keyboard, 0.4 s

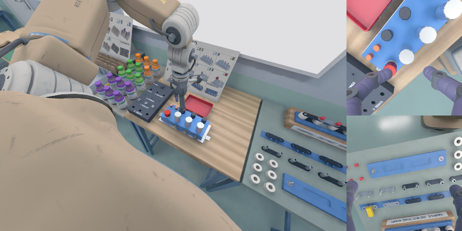R 613 299 -60, 0 100 0, -72 0 70, 126, tips 0 -74 146, 0 74 147. L 23 429 364, -1 100 0, 23 0 -97, 43, tips 0 35 146, 0 -24 145. Base. Head 44 55. Camera 573, 0 82 57, 100 0 0

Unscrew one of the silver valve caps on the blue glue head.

L> f23 e4 z15 thumb 0 6 1 index 0 -16 3
